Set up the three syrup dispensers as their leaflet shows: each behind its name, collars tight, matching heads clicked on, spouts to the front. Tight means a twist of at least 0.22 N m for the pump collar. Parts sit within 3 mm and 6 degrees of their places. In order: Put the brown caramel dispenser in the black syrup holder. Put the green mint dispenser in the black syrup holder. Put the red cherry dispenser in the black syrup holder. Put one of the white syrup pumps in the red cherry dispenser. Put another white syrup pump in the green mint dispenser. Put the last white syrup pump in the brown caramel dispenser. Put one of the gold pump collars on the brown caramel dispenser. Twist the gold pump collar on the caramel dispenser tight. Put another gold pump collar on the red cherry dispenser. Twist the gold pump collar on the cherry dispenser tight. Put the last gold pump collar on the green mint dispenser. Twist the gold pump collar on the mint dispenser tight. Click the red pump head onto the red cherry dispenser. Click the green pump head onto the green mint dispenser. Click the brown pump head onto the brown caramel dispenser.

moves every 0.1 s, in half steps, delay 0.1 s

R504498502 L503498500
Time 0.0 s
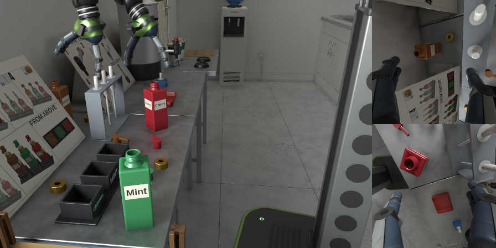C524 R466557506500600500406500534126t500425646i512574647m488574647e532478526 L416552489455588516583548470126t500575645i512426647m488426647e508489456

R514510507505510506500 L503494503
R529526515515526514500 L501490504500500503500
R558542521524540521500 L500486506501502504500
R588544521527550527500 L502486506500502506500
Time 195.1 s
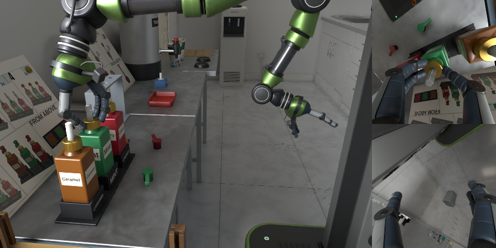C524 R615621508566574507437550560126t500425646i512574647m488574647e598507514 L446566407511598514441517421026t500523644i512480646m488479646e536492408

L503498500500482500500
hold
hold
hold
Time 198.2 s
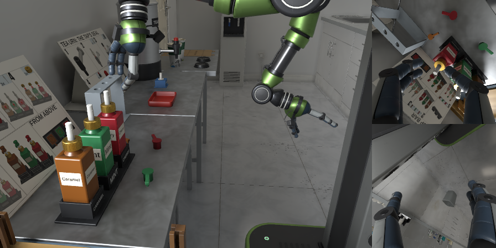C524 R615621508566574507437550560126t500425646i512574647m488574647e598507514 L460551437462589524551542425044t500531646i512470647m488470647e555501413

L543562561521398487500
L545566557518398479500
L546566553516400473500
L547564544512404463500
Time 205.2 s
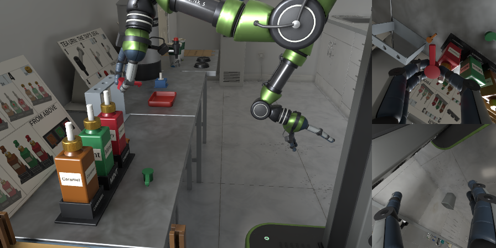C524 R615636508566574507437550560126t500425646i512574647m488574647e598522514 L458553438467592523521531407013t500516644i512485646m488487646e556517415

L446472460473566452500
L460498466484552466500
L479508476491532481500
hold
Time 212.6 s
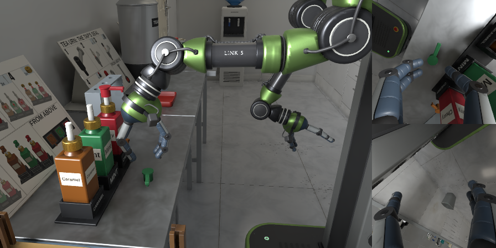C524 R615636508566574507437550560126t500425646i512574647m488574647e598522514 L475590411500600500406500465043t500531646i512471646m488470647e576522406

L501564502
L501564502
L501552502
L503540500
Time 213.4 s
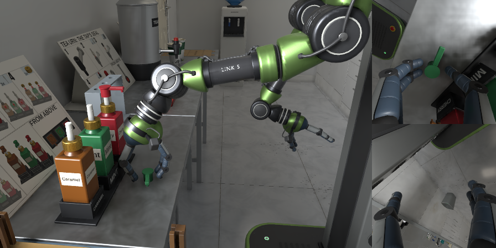C524 R615636508566574507437550560126t500425646i512574647m488574647e598522514 L475604411500600500406500465043t500531646i512471646m488470647e572521406

L502500499
hold
Lt500494500i500504501m500505500
hold
Lt500494500i500505500m500505500
Lt500494500i500506500m500505500
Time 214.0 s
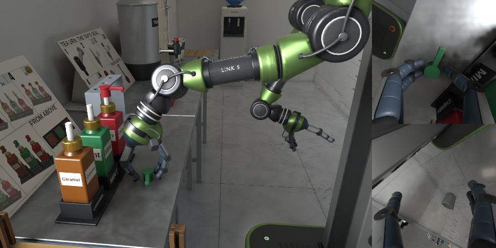C524 R615636508566574507437550560126t500425646i512574647m488574647e598522514 L475604411500600500406500465035t500526646i512474647m488474647e572521406

Lt500494500i500506500m500505500
Lt500494500i500506500m500505500
Lt500494500i500506500m500505500
Lt500494500i500506500m500505500
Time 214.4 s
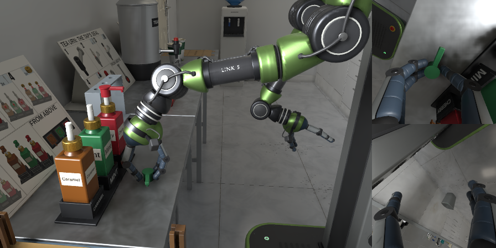C524 R615636508566574507437550560126t500425646i512574647m488574647e598522514 L475604411500600500406500465022t500519646i512480647m488479647e572521406

Lt500494500i500506500m500505500
Lt500495498i500504499m500503499
Lt500487494i500510496m500510496
Lt500479489i500516493m500517493
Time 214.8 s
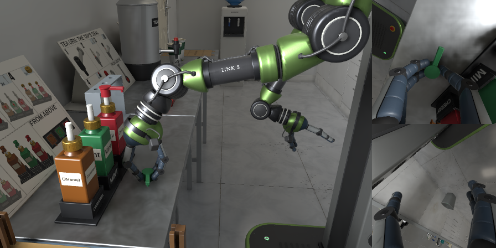C524 R615636508566574507437550560126t500425646i512574647m488574647e598522514 L475604411500600500406500465017t500516646i512483648m488481647e572521406

L500482500500498500500t500478488i500518492m500519492
L500454500500494500500t500478489i500519492m500519492
L500418500500480500500t500480490m500520492
L497388500500460500500
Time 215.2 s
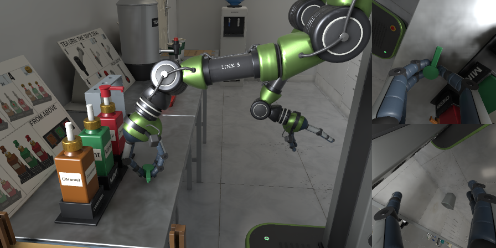C524 R615636508566574507437550560126t500425646i512574647m488574647e598522514 L474600411500600500407500463013t500513644i512484647m488482647e573521406

L492366499500438497500
L486356499500422497500
L476354497502410496500
L466358495503404497500
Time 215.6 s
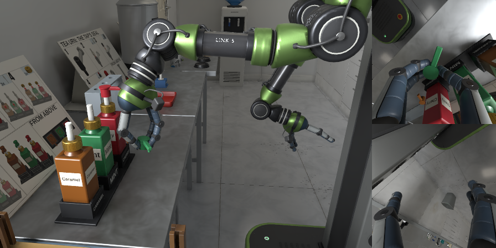C524 R615636508566574507437550560126t500425646i512574647m488574647e598522514 L473579411500600501425501434013t500513644i512484647m488482647e572521407

L454362493503400497500
L441366491503400497500
L424380487503406497500
L406400484502414499500
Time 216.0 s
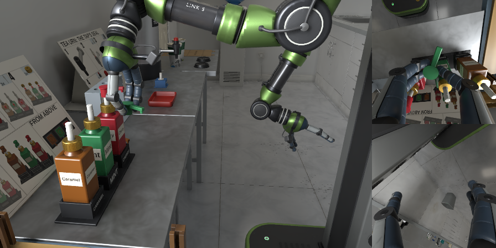C524 R615636508566574507437550560126t500425646i512574647m488574647e598522514 L465557410500600503470503405013t500513644i512484647m488482647e557517410

L402438482500428497500
L412480484500444497500
L438506488502464499500
L468510494
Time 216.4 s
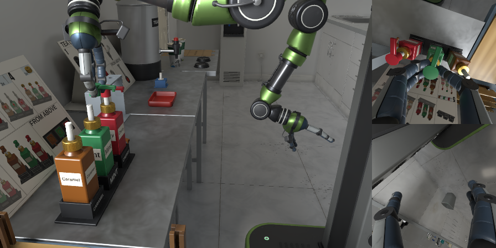C524 R615636509566574507437550560126t500425646i512574647m488574647e598522514 L451548408500600504507504400013t500513644i512484647m488482647e534506412

hold
L499500498498498501500
L503498500
Lt500481491i500519491
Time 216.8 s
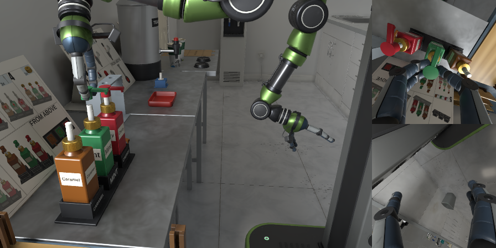C524 R615636508566574507437550560126t500425646i512574647m488574647e598522514 L447550407500600504515504401013t500513644i512484647m488482647e530503411

hold
L503502497507506496500
L503504495513510494500
L505508493512508492500
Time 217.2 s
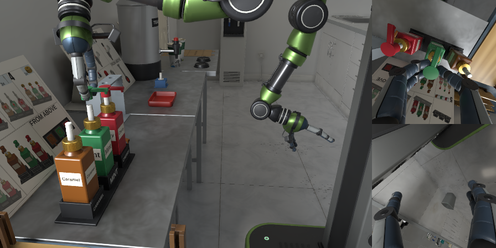C524 R615636509566574507437550560126t500425646i512574647m488574647e598522514 L447550407501600506514505401013t500513644i512485646m488482647e530502411

L505514496
L504516499503502497500
L503518500
L501516502
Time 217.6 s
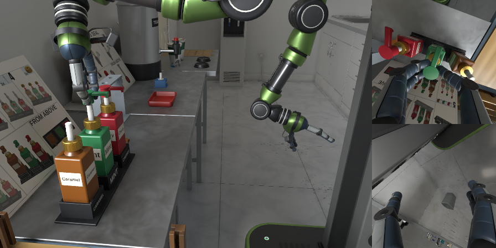C524 R615636508566574507437550560126t500425646i512574647m488574647e598522514 L447552406504599510511509401013t500513644i512485646m488482647e529502410

L502518499
L502516499t500481492m500521491
L502518499
L503518500
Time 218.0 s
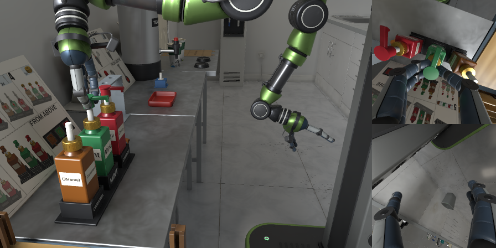C524 R615636509566574507437550560126t500425646i512574647m488574647e598522514 L447555406504599510511510401012t500513644i512485646m488482646e529502410

L502520499
L502522499
L502524499i500516493
hold
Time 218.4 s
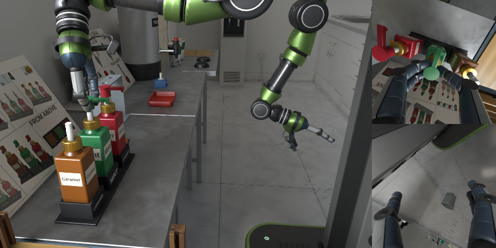C524 R615636509566574507437550559126t500425646i512574647m488574647e598522514 L447556407504599510511510401012t500513645i512486645m488483646e529502410

hold
L504504499
L504496499
L504496499
L503496497
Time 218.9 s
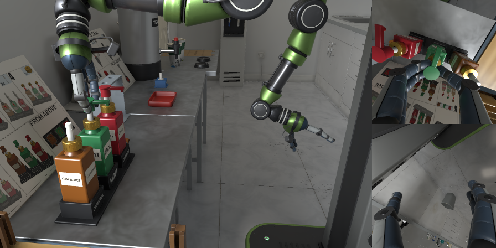C524 R615636509566574507437550559126t500425646i512574647m488574647e598522514 L447557407504599510511510401012t500513645i512486645m488483646e529502410

hold
hold
hold
hold
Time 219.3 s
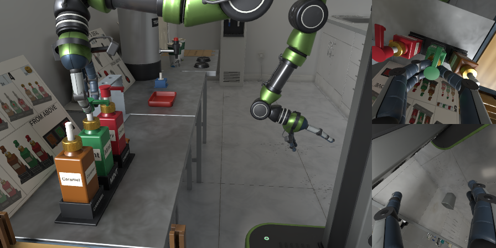C524 R615636508566574507437550560126t500425646i512574647m488574647e598522514 L447556406504599510511509401012t500514645i512486645m488483646e529502410

hold
Lt500486494i500511496m500514495
Lt500496499i500503499m500504499
Lt500501500i500499500m500499500
Lt500502500i500498500m500498500
Lt500503500i500498500m500497500
Lt500505500i500497500m500496500
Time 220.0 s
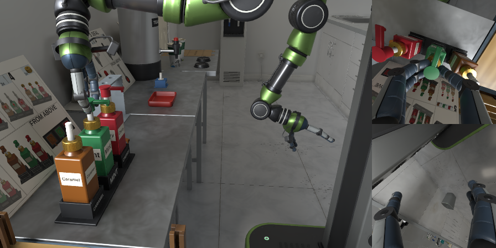C524 R615636508566574507437550560126t500425646i512574647m488574647e598522514 L447556406504599510511509401017t500516645i512483646m488480646e529502410

Lt500515500i500486500m500487500
Lt500513500m500489500
Li500491500m500495500
Li500497500
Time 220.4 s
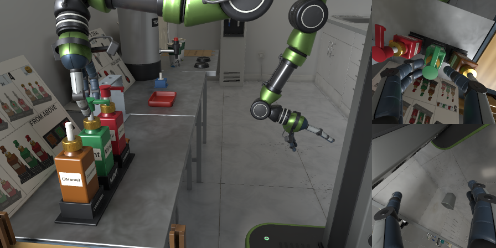C524 R615636508566574507437550560126t500425646i512574647m488574647e598522514 L447556406504599510511509401039t500528645i512473646m488471646e529502410

Lm500501500
hold
L503490500
L501460502
L494428511500504503500
